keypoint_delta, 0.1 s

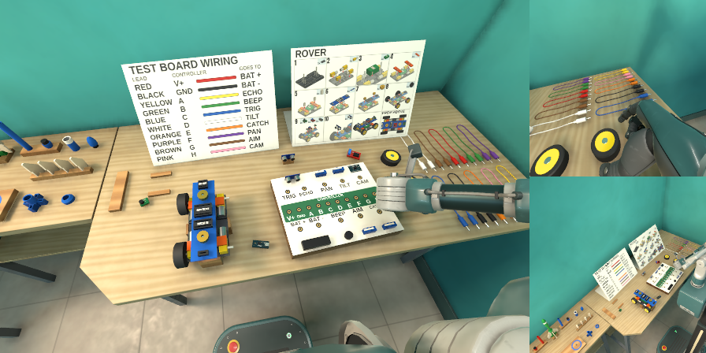R 429 559 363, 25 71 66, 94 0 -35, 51, tips 15 2 124, 15 92 125, 6 43 74, -10 40 66, -21 39 59. Base. Head -10 54. Camera 1360, 0 81 58, 100 0 0

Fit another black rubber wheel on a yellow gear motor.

R505516514504502496495502500t500500500i500500500m500500500r500500500l501500499 E499500
